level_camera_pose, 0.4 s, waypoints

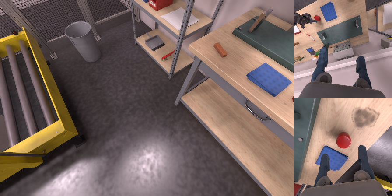R 735 391 243, -1 100 0, -16 0 -99, 72. L 731 -120 576, 0 100 0, -1 0 100, 72. Base. Camera 1436, -1 90 44, 100 1 0
R684598311499600500484500401072 L683470394500600500499500600072 B500500500

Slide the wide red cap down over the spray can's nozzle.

R684603310500600500483500401072
